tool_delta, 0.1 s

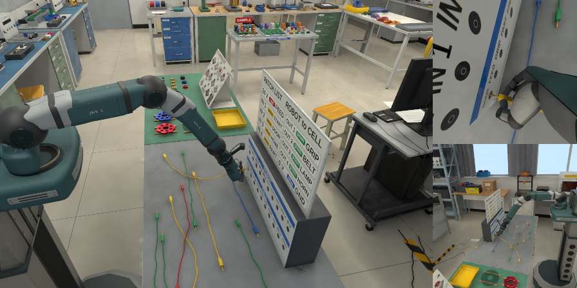R 125 826 949, 45 50 74, 10 79 -60, 2, tips 16 34 106, 19 57 108, 7 45 63. Base. Camera 889, 1 58 81, 100 -1 0

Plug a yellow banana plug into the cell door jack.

R498499498500500500498t504514493i503486491m500500500 B500500500
